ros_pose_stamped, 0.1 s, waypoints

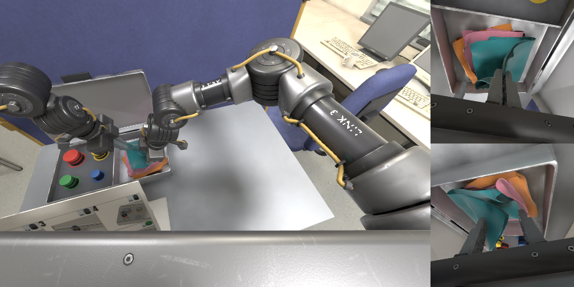R 423 241 85, 13 49 -86, -95 -20 -25, 51. L 436 324 122, 23 -16 -96, 95 23 19, 3. Base. Head 0 56. Camera 121 0 601, 56 0 -83, 0 -100 0
right_pose: {position: {x: 0.4226, y: 0.2409, z: 0.0853}, orientation: {x: -0.768, y: 0.585, z: 0.100, w: 0.242}}
right_gripper: {position: 0.0512}
left_pose: {position: {x: 0.4362, y: 0.3240, z: 0.1223}, orientation: {x: 0.619, y: 0.773, z: 0.012, w: 0.141}}
left_gripper: {position: 0.0029}
base: {forward: 0.0000, left: 0.0000, turn_left: 0.000}
head: {pan: -0.002, tilt: 0.981}

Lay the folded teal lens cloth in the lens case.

right_pose: {position: {x: 0.4217, y: 0.2441, z: 0.0771}, orientation: {x: -0.767, y: 0.585, z: 0.106, w: 0.240}}
right_gripper: {position: 0.0454}
left_pose: {position: {x: 0.4361, y: 0.3241, z: 0.1222}, orientation: {x: 0.617, y: 0.774, z: 0.013, w: 0.143}}
left_gripper: {position: 0.0045}
base: {forward: 0.0000, left: 0.0000, turn_left: 0.001}
head: {pan: -0.006, tilt: 0.980}
